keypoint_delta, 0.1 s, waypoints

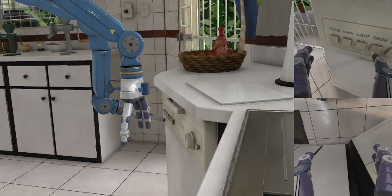R -46 290 946, 1 100 -1, 33 1 94, 126, tips 0 -75 146, 12 74 147, -12 74 147. L 6 387 1471, 83 36 43, 46 0 -89, 126, tips 0 75 146, 12 -74 147, -12 -74 147. Camera 1151, -1 21 98, 100 5 0

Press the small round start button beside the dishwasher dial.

R500500500501499500501499500t500500500i500500500m500500500 L501500500500500500501500500t500500500
